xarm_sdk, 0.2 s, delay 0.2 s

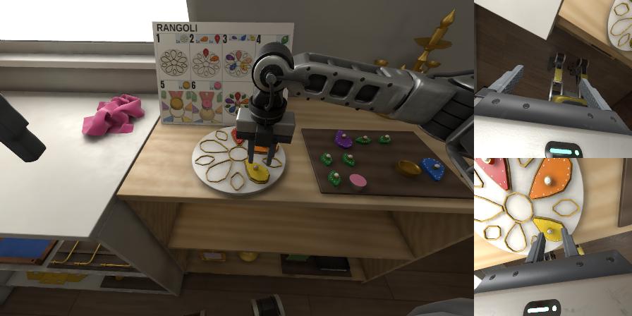R 415 -122 60, 0 0 -100, -31 -95 -1, 32. L 282 219 264, 0 0 -100, 0 -100 0, 110. Base. Head -10 46. Camera 119 -14 383, 68 -12 -72, -17 -98 0
right.set_servo_cartesian([415.5, -122.0, 60.1, -179.7, -0.1, -17.9])
right.set_gripper_position(245)
left.set_servo_cartesian([282.1, 219.3, 263.8, 180.0, 0.0, 0.1])
left.set_gripper_position(850)
base.move(0.0, 0.0, 0.0)
head.move(-10.0, 46.0)

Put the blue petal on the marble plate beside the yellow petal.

right.set_servo_cartesian([401.4, -208.7, 73.0, -179.8, 0.0, -41.2])
left.set_servo_cartesian([282.0, 219.2, 263.6, 180.0, 0.0, 0.1])
base.move(-0.2, 0.0, 0.0)
head.move(-9.8, 46.0)
